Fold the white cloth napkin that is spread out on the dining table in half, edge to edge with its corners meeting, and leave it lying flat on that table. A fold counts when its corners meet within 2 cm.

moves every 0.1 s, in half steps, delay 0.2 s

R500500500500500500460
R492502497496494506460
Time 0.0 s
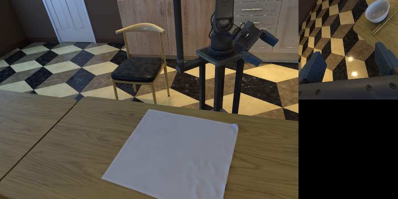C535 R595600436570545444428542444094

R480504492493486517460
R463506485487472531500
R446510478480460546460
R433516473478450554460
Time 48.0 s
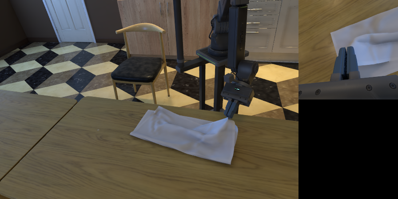C535 R552640401449560438423500563002

R520560526501490497500
R515556521502492499500
R512546514500494500500
R509530509500494500500
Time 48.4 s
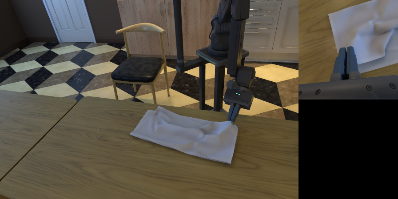C535 R557651407454560434418500557002

R504514504
hold
hold
hold
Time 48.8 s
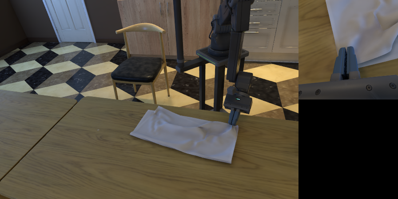C535 R559658409457560433416500554002

R497506499
R497510499500500500524
R500508500
hold
hold
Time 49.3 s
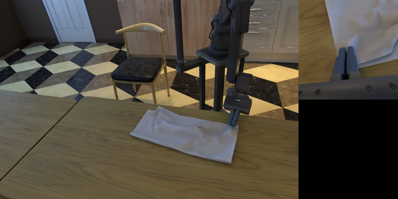C535 R558659409457560433416500554002

hold
hold
hold
hold
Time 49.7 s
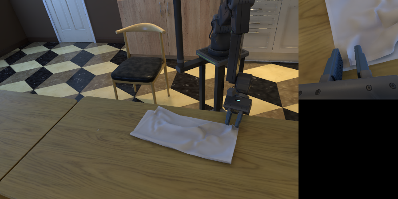C535 R558659409457560433416500554026

R504484507
R504466513498502501500
R493452517496514504500
R471446519493528508500
R445454519490544512500
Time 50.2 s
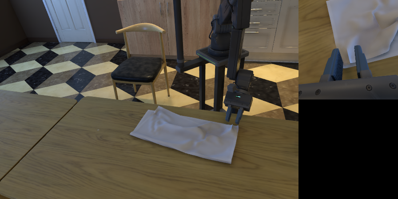C535 R558653411454559434418500558026

R424468518487558515500
R414478520487564515500
R413484523487566515500
R415486527489568514500
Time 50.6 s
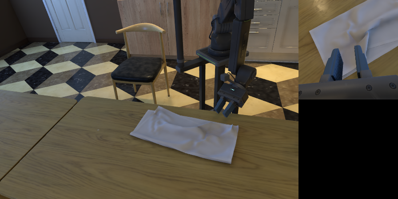C535 R546646415430550449441499580026

R419490531490568512500
R423494534493568508500
R426498535494568505500
R427502537493568504500
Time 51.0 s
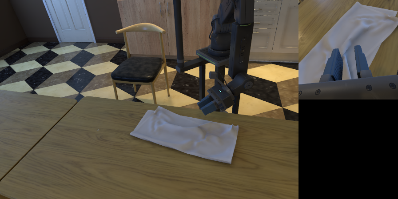C535 R527643422409540490491503600026

R429504538494570501500
R435508539494570496500
R437512540494568492500
R441516538492566488500
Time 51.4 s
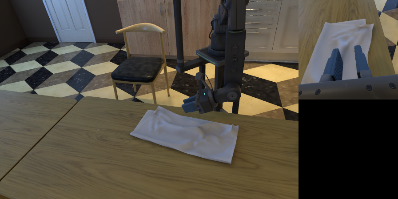C535 R512643430415540534540508591026

R445520537490564485500
R446522536491564482500
R449524532490560480500
R461524524489550483500
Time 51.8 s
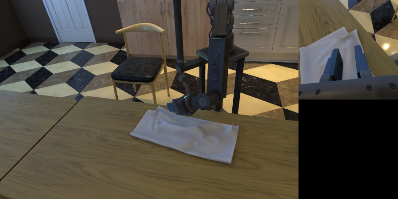C535 R500647438445551566579506562026

R473520518491536487500
R487512509494518492500
R495504503
R500500500500500500500
